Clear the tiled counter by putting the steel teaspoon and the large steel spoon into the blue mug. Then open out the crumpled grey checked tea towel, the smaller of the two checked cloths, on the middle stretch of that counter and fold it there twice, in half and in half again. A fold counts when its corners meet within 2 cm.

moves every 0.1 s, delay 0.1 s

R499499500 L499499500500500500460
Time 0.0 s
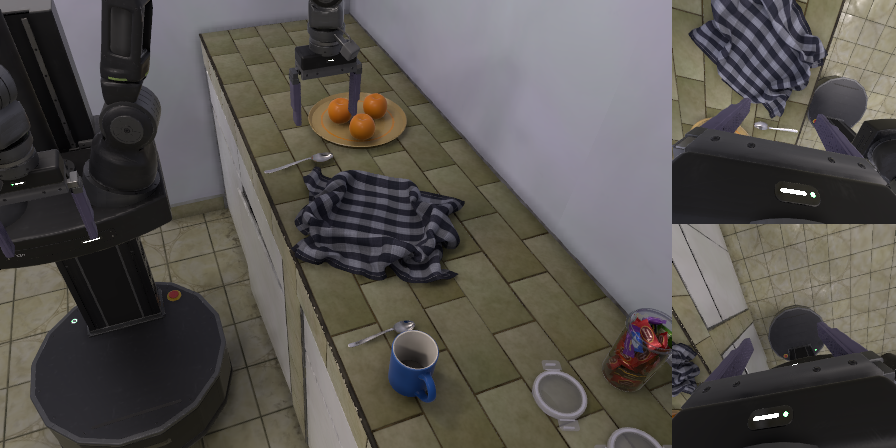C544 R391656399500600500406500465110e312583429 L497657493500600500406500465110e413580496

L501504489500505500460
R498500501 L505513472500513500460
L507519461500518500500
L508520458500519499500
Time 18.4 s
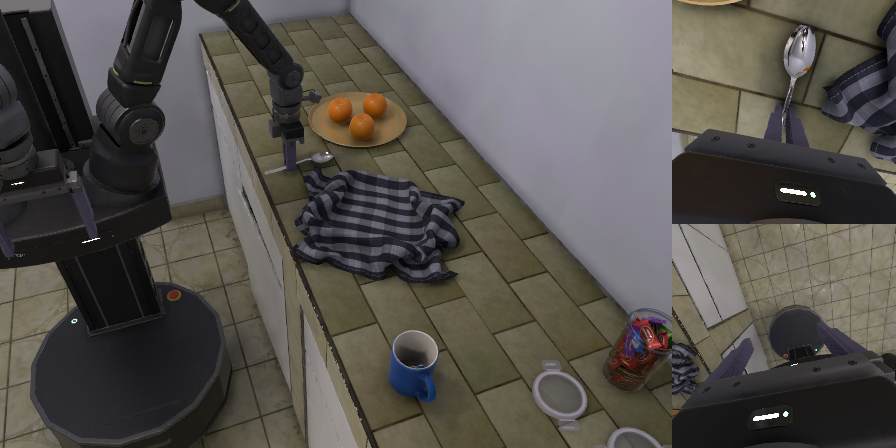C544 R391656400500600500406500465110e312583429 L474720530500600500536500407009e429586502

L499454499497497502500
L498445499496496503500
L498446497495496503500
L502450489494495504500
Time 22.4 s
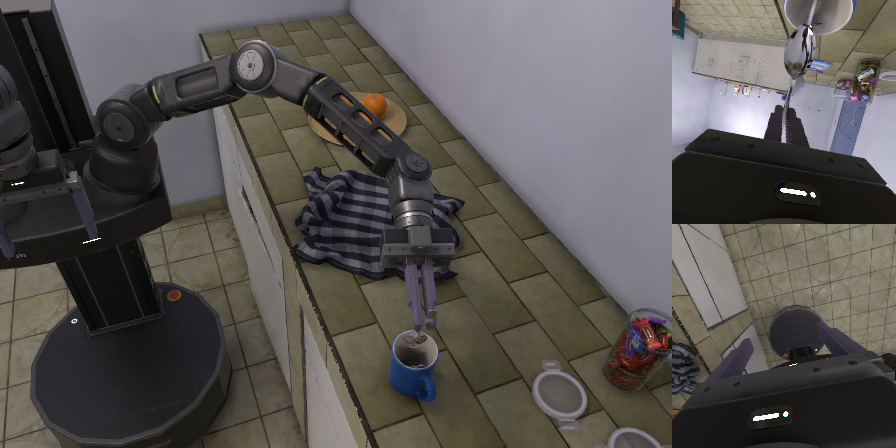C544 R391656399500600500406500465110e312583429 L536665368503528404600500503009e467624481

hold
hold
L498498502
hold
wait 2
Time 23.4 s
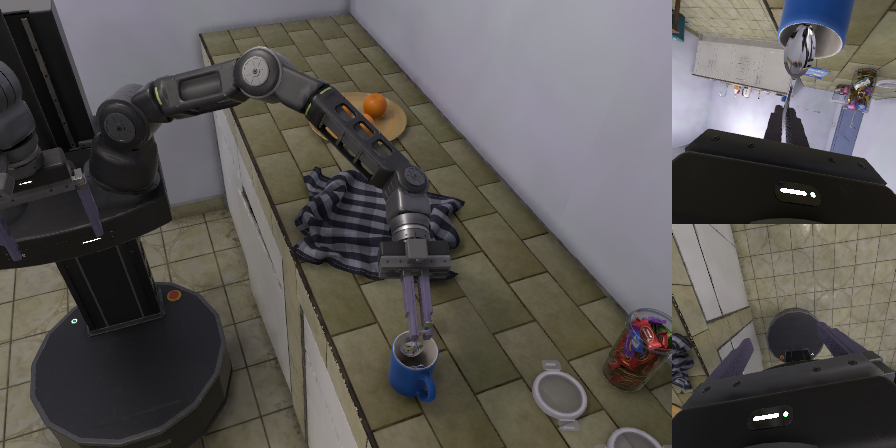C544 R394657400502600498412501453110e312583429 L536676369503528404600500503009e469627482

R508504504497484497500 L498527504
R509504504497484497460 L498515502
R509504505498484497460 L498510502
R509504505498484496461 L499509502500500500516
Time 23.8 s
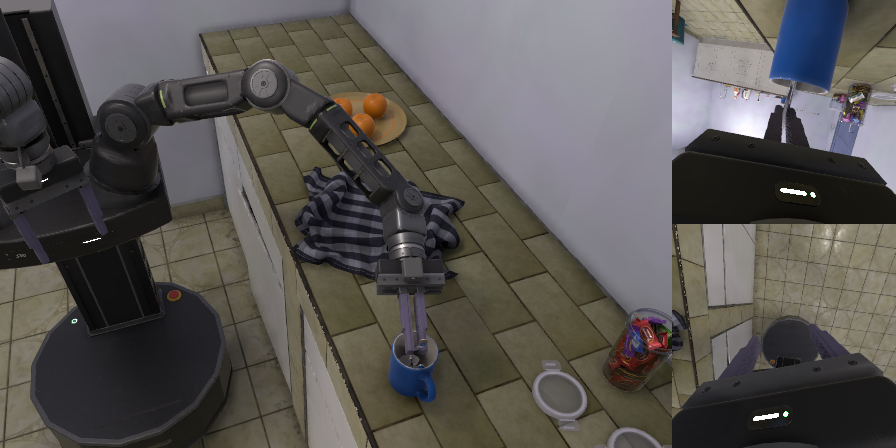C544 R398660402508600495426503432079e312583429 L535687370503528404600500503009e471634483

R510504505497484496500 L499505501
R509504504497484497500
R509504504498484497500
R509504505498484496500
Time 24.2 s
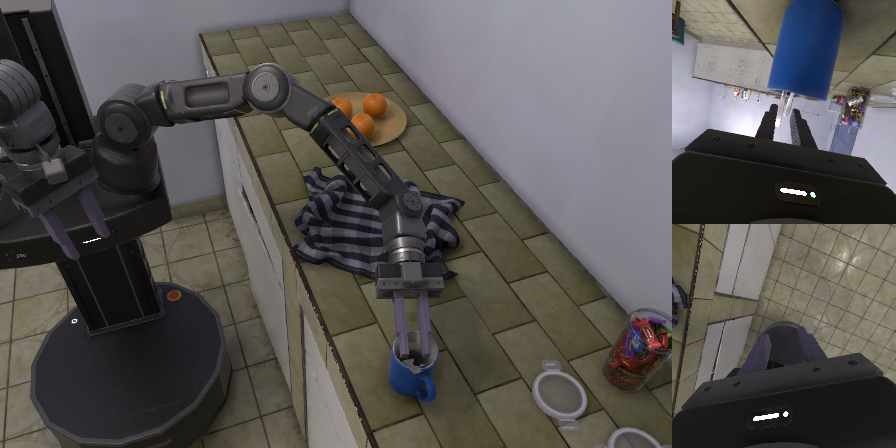C544 R403662404514599494446503416045e312583429 L536689371503528404600500503025e472635483

R509504505497484496500
R508503504497486497500
R504502503499491498500
hold
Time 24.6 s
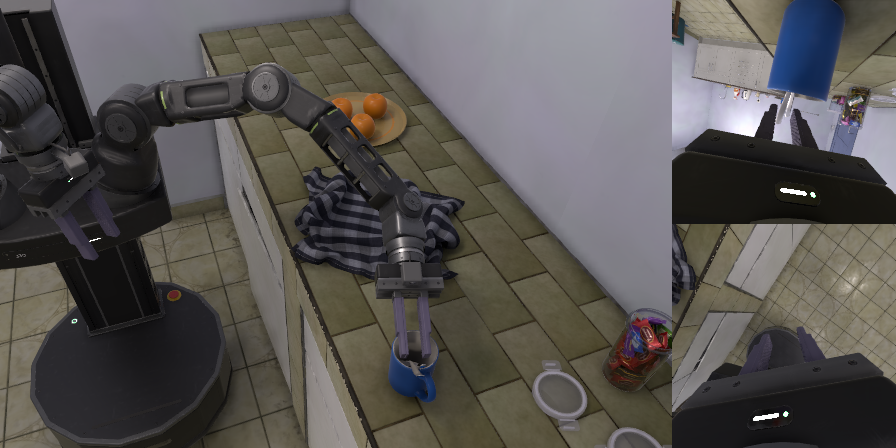C544 R407664405520598494465502406045e312583428 L536689371503528404600500503025e472635483

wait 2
R499499501
hold
R498498501
hold
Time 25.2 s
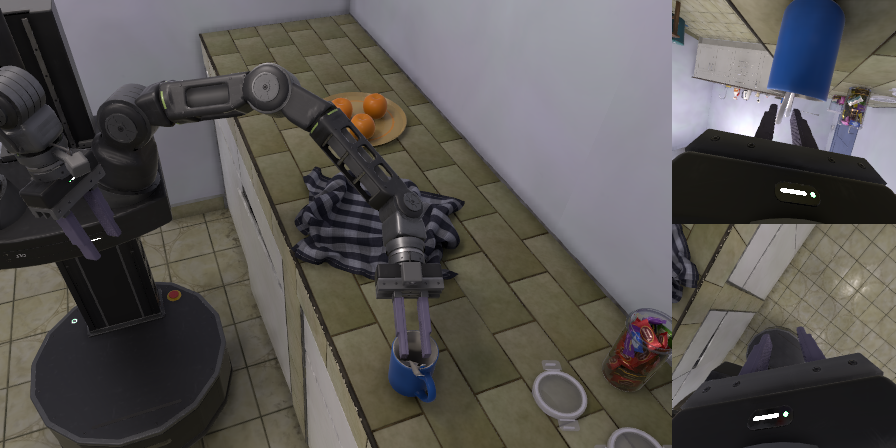C544 R407664406520598495467502406045e312583428 L536689371503528404600500503025e472635483

R498499501
hold
hold
R505502505497493499500 L498489520
R511505509494485498500 L496481540501500500533
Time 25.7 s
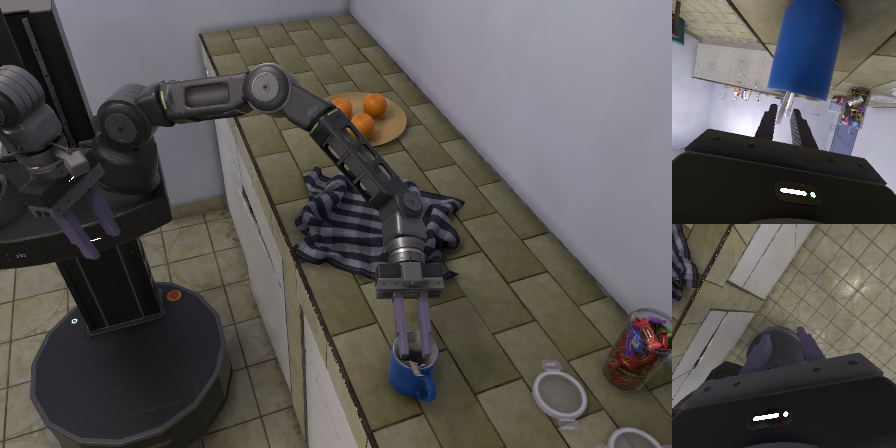C544 R408664406521598495468502405045e312583428 L535689371503528404600500503025e472635483

R514506511492482498500 L492483550504500501500
R514506510492483498500 L486492550508499502500
R514506509493483498500 L484499550512499503500
R514505510493483498500 L482503550513499504500
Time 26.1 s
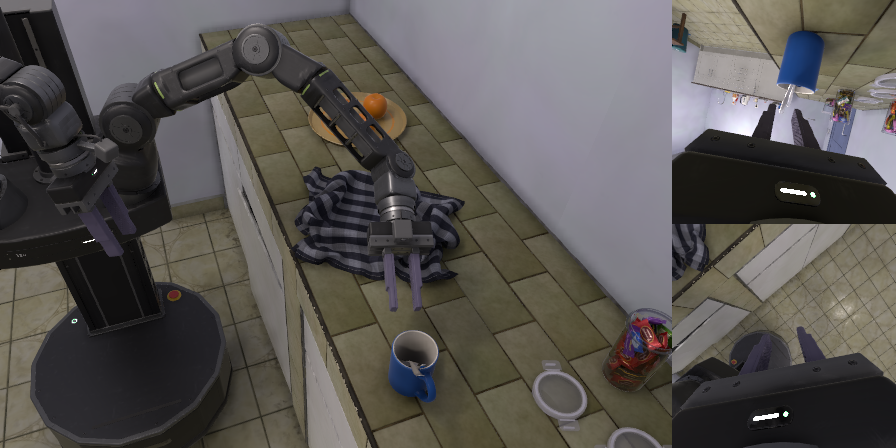C544 R414667410525596490494491401045e314583428 L532684392504536407600501505033e466621494

R514505510493483498500 L481504550513499504500e478470513
R514506510493483498500 L482504551514499504500
R514506510493483497500 L482504551514499504500
R514506510493483497500 L481504551513499504500
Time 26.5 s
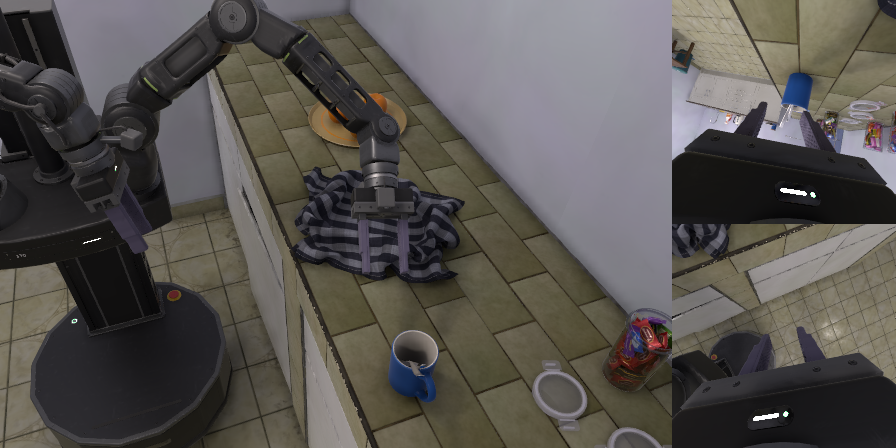C544 R421670414530594487519481404045e318584428 L525686414504554416600506508058e456607500

R514506511493483498500 L481504552513499503500
R514505511493483498500 L482504552514498503500
R515505511493483498500 L482504552514498503500
R515506511494483498500 L482504552514498503500
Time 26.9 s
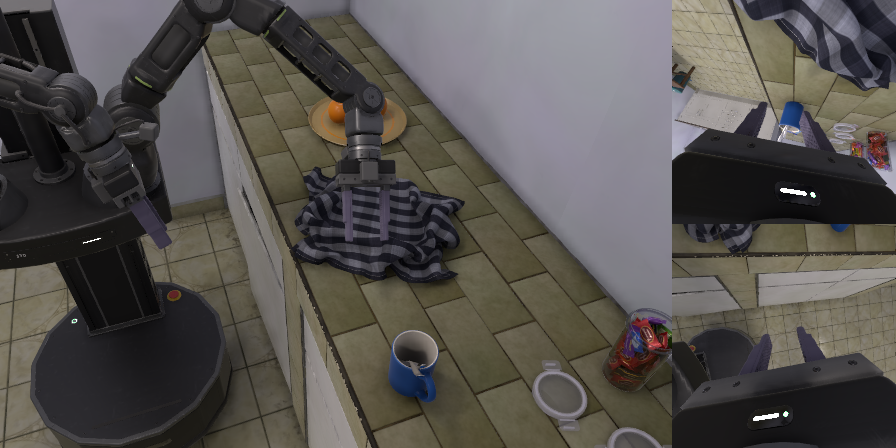C544 R428672419537592486543470415045e321585428 L517688436504570428599508513058e446597501

R515506512494483498500 L482504552514498503500
R515506512493483497500 L481503552514498503500
R515506513493483497500 L481503553514498503500
R515506513493483498500 L481503552514498503500
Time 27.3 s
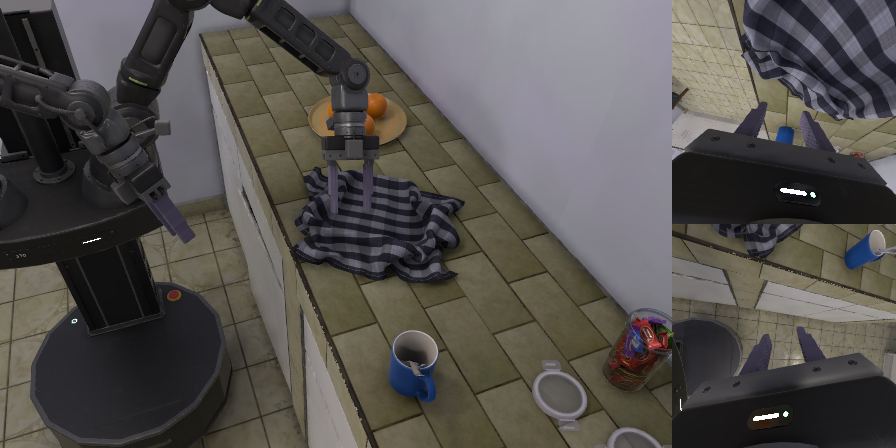C544 R435675424543590487562461432045e325587427 L510690459503583444598509518058e437590500

R515506513491485500500 L482504552514497503500
R515507513489486503500 L482504552513497503500
R515507513488486504500 L482503553513497502500
R516507513488486503500 L482502553514497502500
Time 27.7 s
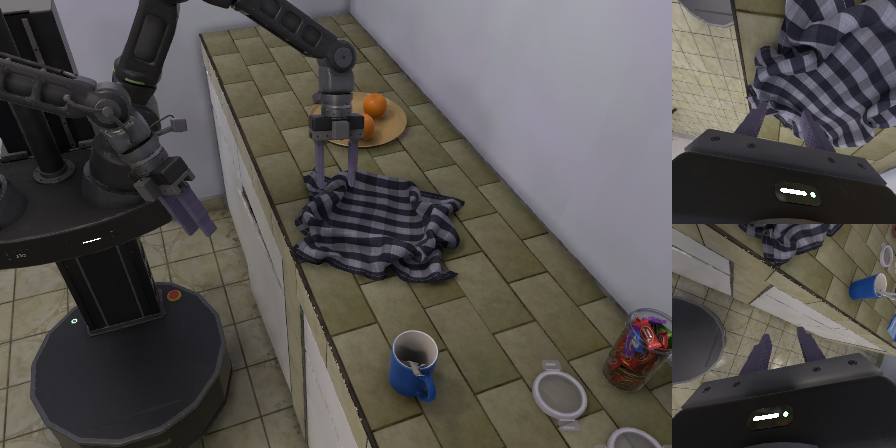C544 R443679429544589485577454455045e333589427 L503692482502592461597508524058e430586499

R515507514488486503500 L482503552515497502500
R516507514488487503500 L482505552515497502500
R516507514488487503500 L483508551515496502500
R516507515488486504500 L484514547514496501500
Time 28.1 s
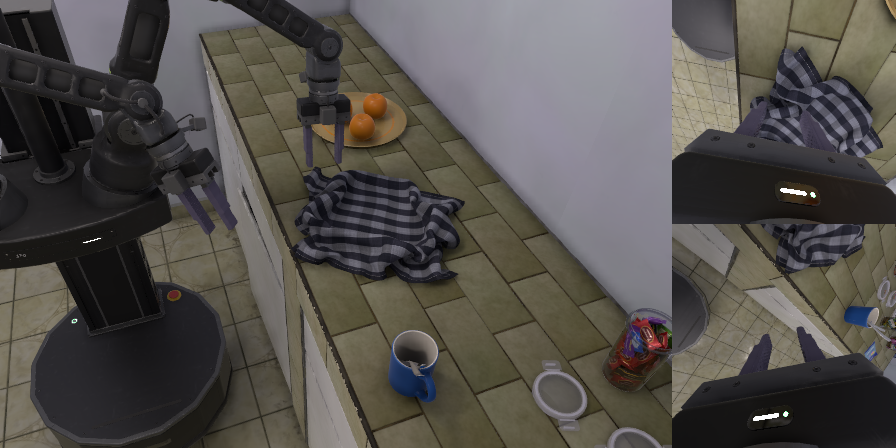C544 R450682435543588478586453481045e342593431 L496694504501598482595504530058e424584498

R516507515489486504500 L486525538513497501500
R517508515489486503500 L490531528511498501500
R517508515488486503500 L495522516507499500500
R517507515488487503500 L497509506503499500500
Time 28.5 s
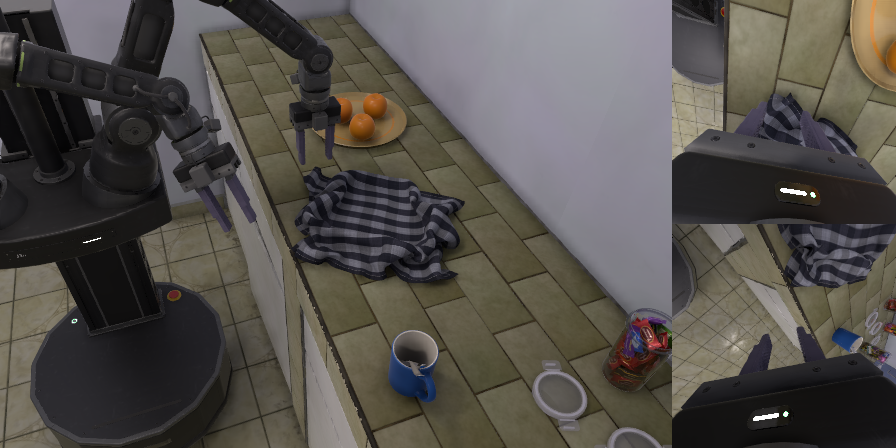C544 R459687443543586471590459512045e354599438 L491706520500600499594500535058e427585500

R517507515488487503500
R517507515488486503500
R517507515488486504500
R517507516489486504500
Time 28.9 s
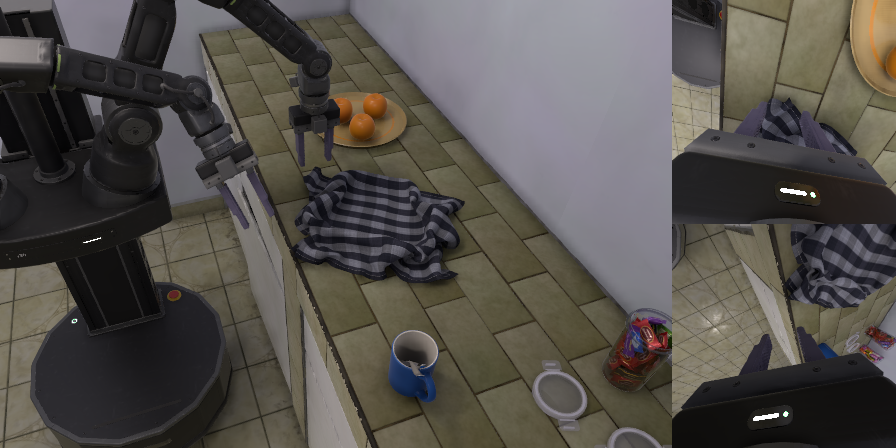C544 R466689449544583465588467534045e360603443 L491706520500600500594500535058e427585500

R517508515489486503500
R516509514488486503500
R517513513489487504500
R518517513489487506500
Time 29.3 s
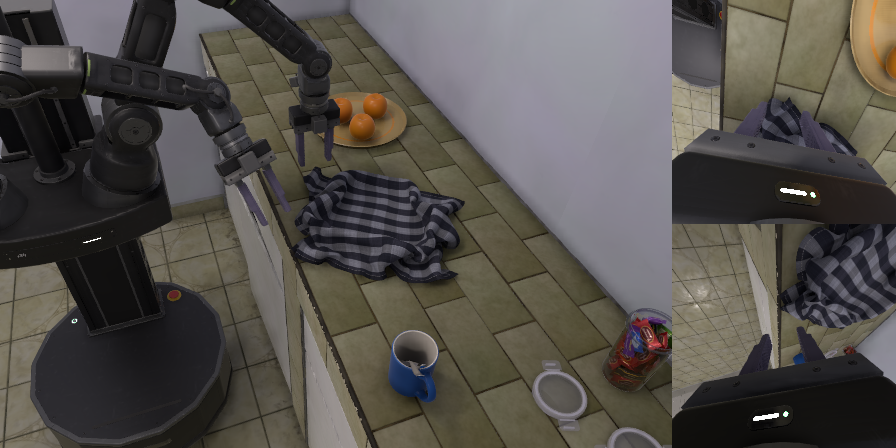C544 R474694455547579461580481557045e367611450 L490706520500600500594500535058e427585500

R519525510490488508500
R517529508491490509500
R510521505494494505500e514532509
R503508502498497501500e506513501
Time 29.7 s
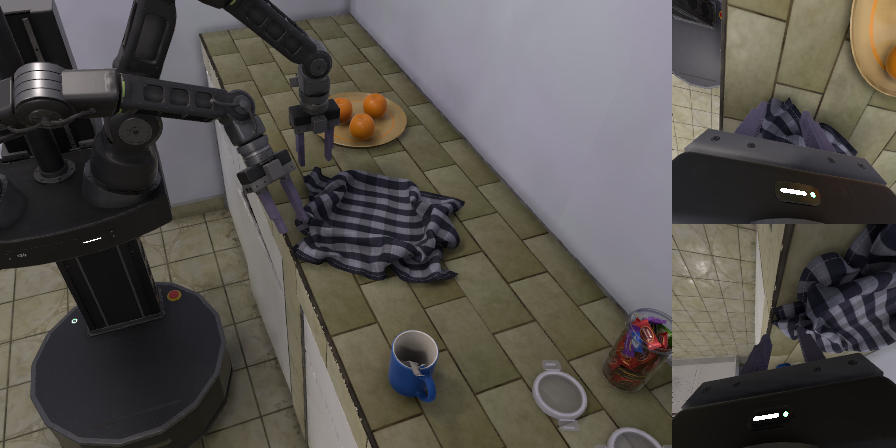C544 R482705460543579457571499570045e376626458 L491706520500600500594500535058e427585500

R500501499
hold
L500500500
hold
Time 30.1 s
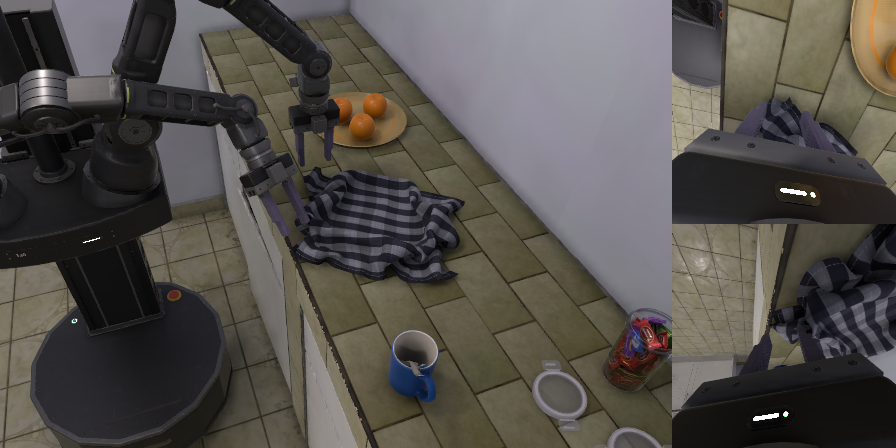C544 R482706460544579457570500572045e377629458 L490706520500600500594500535058e427585500

hold
hold
L499499499
R499499499
L499499499
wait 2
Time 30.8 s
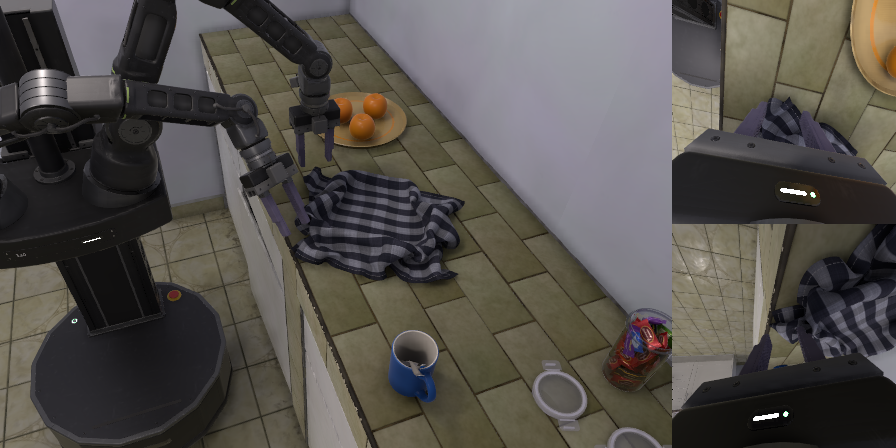C544 R483706460544579457570500571045e377629458 L491706520500600500594500535058e427585500

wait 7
Le500501505
hold
hold
hold
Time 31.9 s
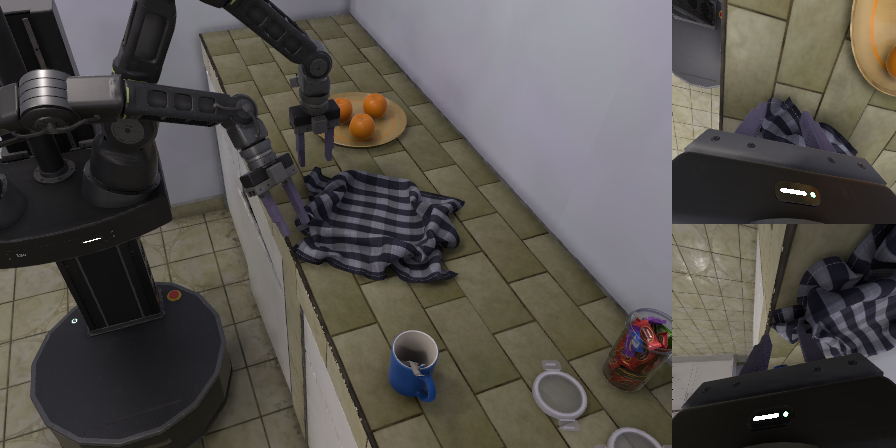C544 R483706460544579457570500571045e377629458 L491706520500600500594500535058e427585501

Le500501504
hold
hold
Le501500505
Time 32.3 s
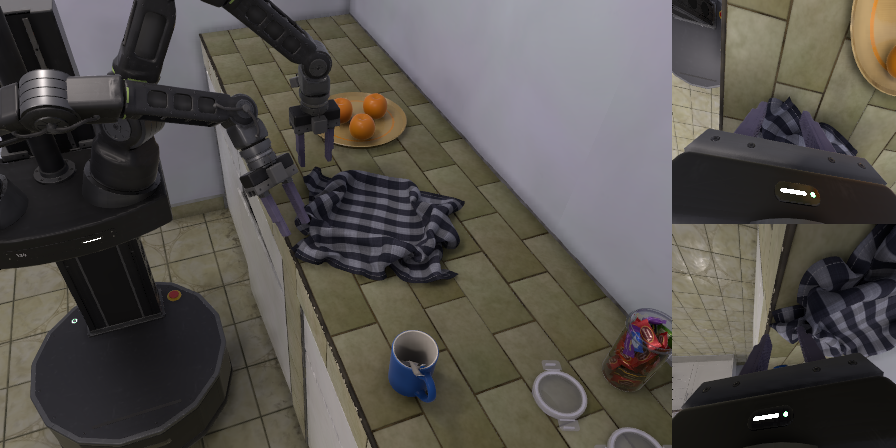C544 R483706460544579457570500571045e377629458 L491706520500600500594500535058e426585502

hold
Le500501506
hold
Le499502508
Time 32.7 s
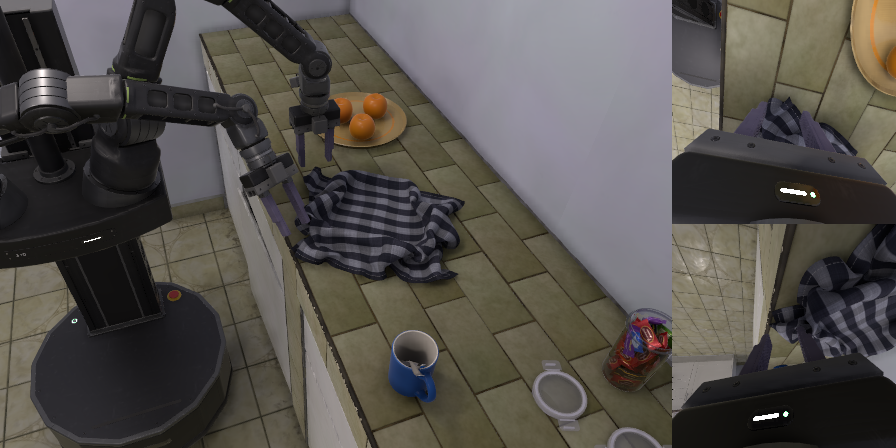C544 R483706460544579457570500571045e377629458 L491706520500600500594500535058e426585505

Le497502512
R498500500500500500491 L499500499500504500482
R496501501 L499500500500511500500e501501504
R496502501 L499501499500516500500
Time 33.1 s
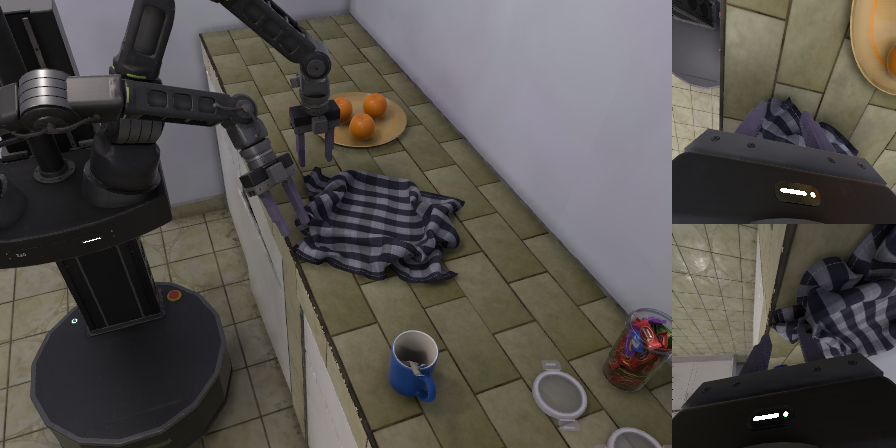C544 R482706460544579457570500571045e377629458 L491707520500600500594500533058e425586508

R496503502500499500500 L499501499500518500500
R496503502 L499501500500518500500
R496503502500499500500 L499501500500517499500
R496503502 L498501499500517499500
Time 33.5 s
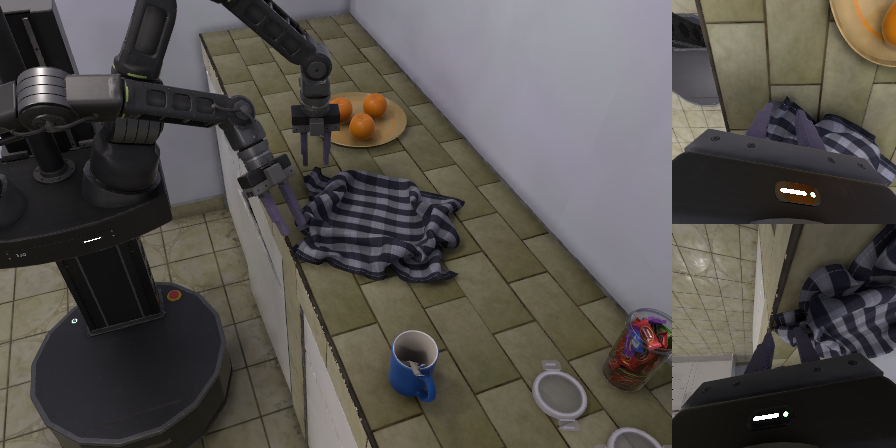C544 R481707460545579457569500572036e376628458 L491708520500600500600500508040e426586510

R496503502 L498501499500518500500
R496503502500499500500 L499502500500518500500
R497503501 L499502500500517500500e500503508
R497503500 L498503500500516500500
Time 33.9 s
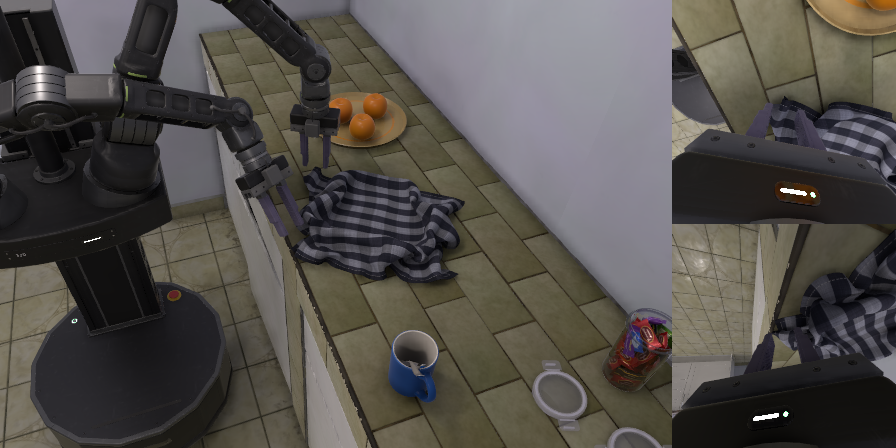C544 R480709462545579458568500573036e376627458 L491709520500600500598500481040e426587511

R498505501500499500500 L498504499501516500500
R502509498 L499511499501512500500e506506510
R506517492 L499521500
R508519490 L499523500
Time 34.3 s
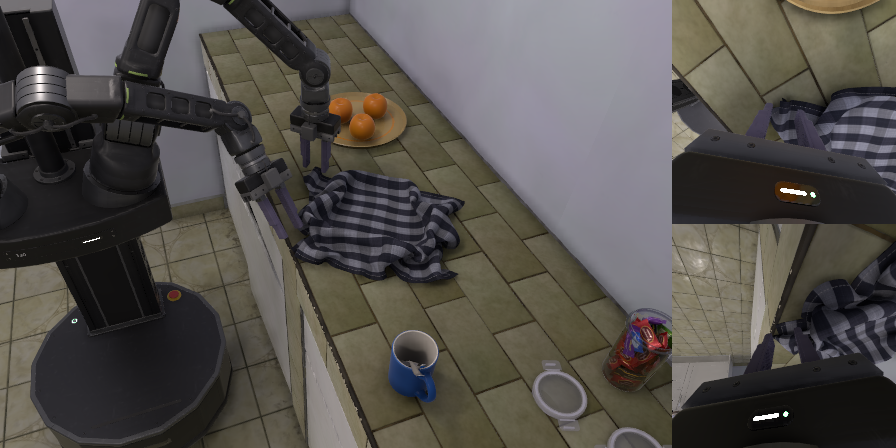C544 R480712461546579458568500574036e376628458 L491712520500600500591500459040e427589516

R507514492 L499516499
R504507496 L499508499
L499502500
R499501499
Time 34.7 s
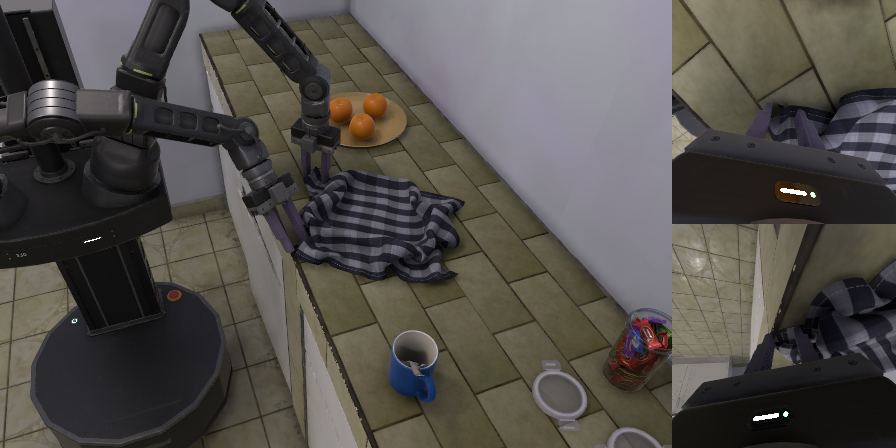C544 R483718458546579458568500574036e378634458 L491720520500600500591500459040e430593520

hold
R499501499500500500464 L499501500500500500490
L499501500500500500490
L498500500500500500490
hold
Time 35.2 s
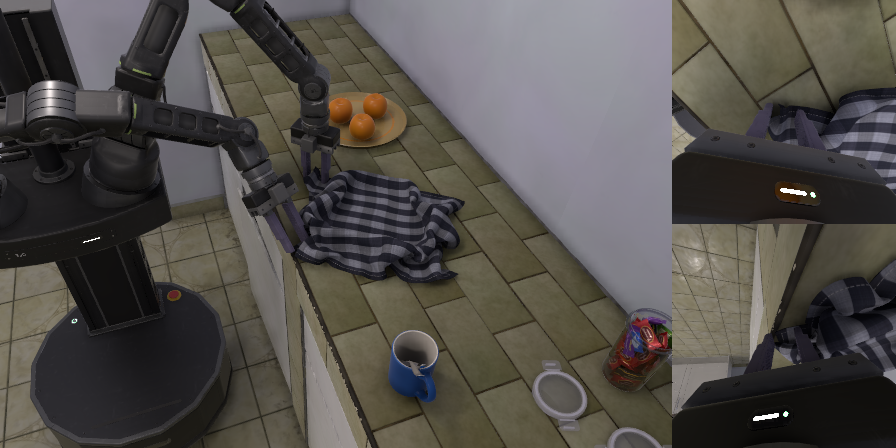C544 R483718458546579459567499574034e378634457 L491720520501600500591499458040e430593520

L498500500500500501490
L498500500500499501490
L498501500500499501490
L497501500500500500490
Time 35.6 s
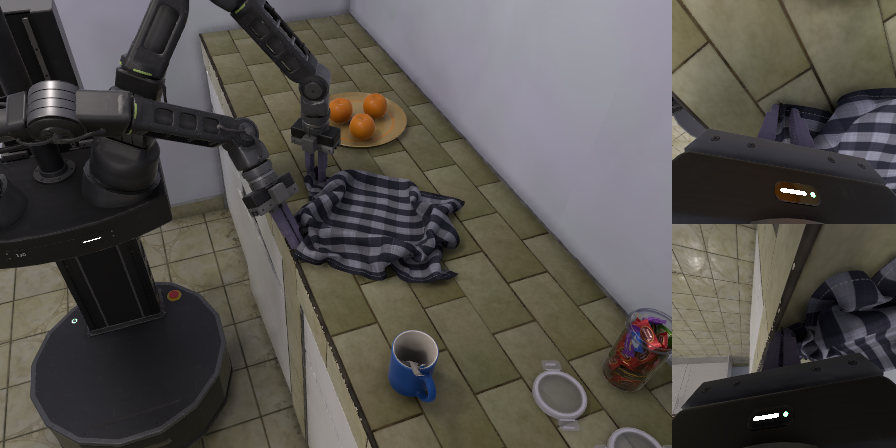C544 R483718458546578458567500574002e378634457 L492720520501600500591499459017e430593521

L497501500500500500491
L497501500500500501495
hold
hold
